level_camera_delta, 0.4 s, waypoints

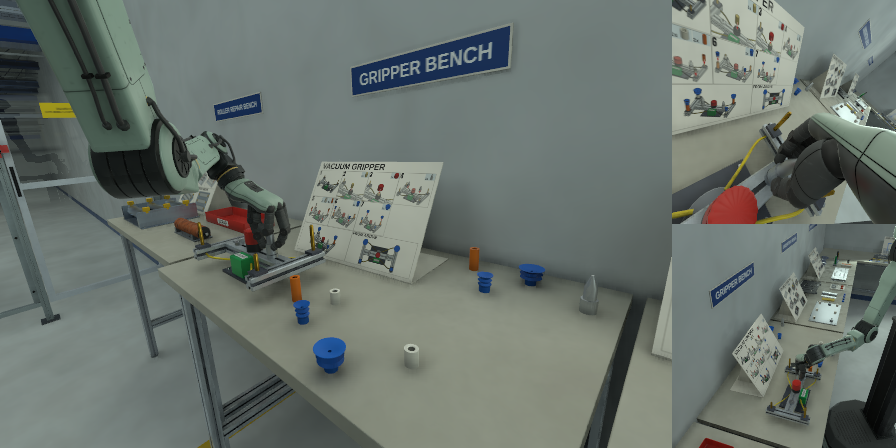R -179 242 770, 1 100 0, 95 -1 -31, 17, tips 19 37 148, 31 74 150, 8 72 149, -13 51 68. Base. Camera 1193, -2 26 97, 100 7 0

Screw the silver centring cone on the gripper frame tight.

R501500501500499500501t500499500i500501500m500501500r500500500 B500500500
